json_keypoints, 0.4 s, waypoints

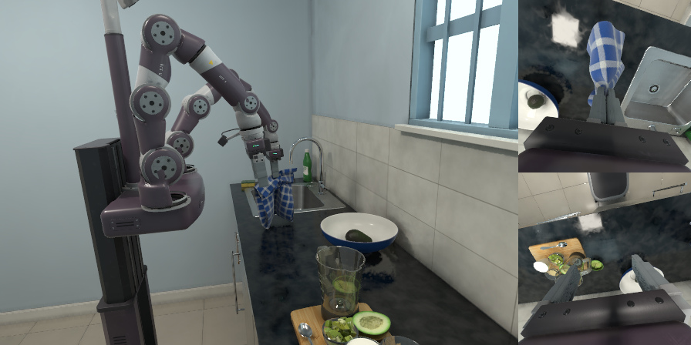R 332 -122 1272, 14 0 -99, 0 100 0, 94. L 460 353 1158, 8 4 -100, -6 100 3, 6. Camera 213 -1038 1513, 12 96 -24, 99 -14 -6
{"right": {"points": [315.1, -121.9, 1390.5, 331.8, -178.6, 1271.5, 331.4, -64.6, 1271.7]}, "left": {"points": [450.5, 348.3, 1277.7, 459.7, 365.5, 1158.6, 461.2, 340.0, 1157.8]}}

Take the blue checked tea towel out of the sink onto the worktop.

{"right": {"points": [314.8, -122.5, 1390.5, 331.5, -179.1, 1271.5, 331.2, -65.1, 1271.8]}, "left": {"points": [461.8, 233.3, 1173.7, 455.4, 245.4, 1053.9, 456.1, 220.5, 1053.9]}}
